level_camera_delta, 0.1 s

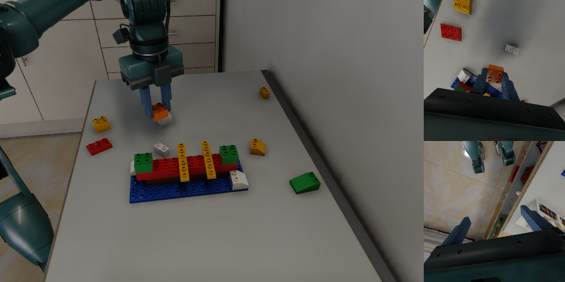R -390 178 103, 0 100 0, 73 0 68, 110. L -108 367 520, 0 100 0, 81 0 59, 30. Base. Camera 463, 1 66 75, 100 -2 0

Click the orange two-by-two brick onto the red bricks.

R500500500500500500500 L503493484500481500491 B500500500
